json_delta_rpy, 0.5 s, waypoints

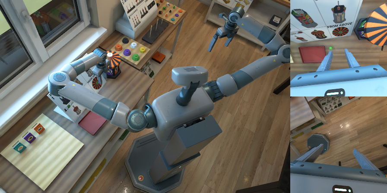R 361 -484 475, 0 0 -100, 0 -100 0, 128. L 566 267 205, 0 0 -100, 60 -80 0, 52. Base. Camera -291 456 1490, 42 -28 -87, -41 -91 9

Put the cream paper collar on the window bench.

{"right": {"position": {"x": -0.8, "y": 0.1, "z": -0.5}, "rotation": {"roll": 0.0, "pitch": -0.1, "yaw": 0.0}}, "left": {"position": {"x": 82.6, "y": -59.8, "z": 70.0}, "rotation": {"roll": 0.3, "pitch": -0.1, "yaw": -24.6}, "grip": 0.45}, "base": {"forward": -0.2, "left": 0.2, "turn_left": 0.0}}
